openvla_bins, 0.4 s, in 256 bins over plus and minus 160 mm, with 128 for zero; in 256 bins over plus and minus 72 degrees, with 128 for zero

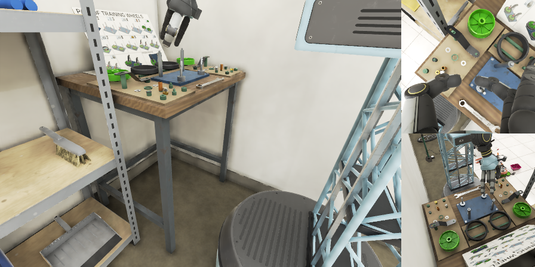R -121 -317 687, -46 80 40, -8 -48 87, 26, tips 0 -26 158, 30 122 159, 0 23 160, -30 125 157. Base. Camera 1012, 3 -87 -49

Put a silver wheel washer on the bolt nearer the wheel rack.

122 129 125 129 131 121 43 128 128 128 128 128 128 128 128 128 128 128 128 128 128 128
